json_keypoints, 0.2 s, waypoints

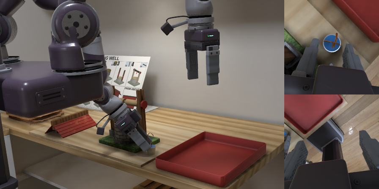R 312 -372 294, 0 -1 -100, -49 -87 1, 94. L 361 -117 45, 35 -48 -81, -81 -59 0, 45. Base. Camera -464 -858 460, 72 65 -22, 66 -75 -7
{"right": {"points": [311.9, -371.3, 414.3, 339.7, -322.3, 294.0, 283.8, -421.6, 294.6]}, "left": {"points": [319.5, -59.6, 141.3, 335.1, -136.2, 44.6, 387.7, -97.9, 44.6]}, "base": [0.0, 0.0, 0.000]}

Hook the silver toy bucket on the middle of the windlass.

{"right": {"points": [311.6, -371.0, 414.8, 339.1, -321.5, 294.6, 283.3, -420.9, 295.0]}, "left": {"points": [322.1, -62.7, 125.3, 337.7, -139.1, 28.5, 390.4, -101.0, 28.7]}, "base": [-0.2, -0.1, 0.000]}
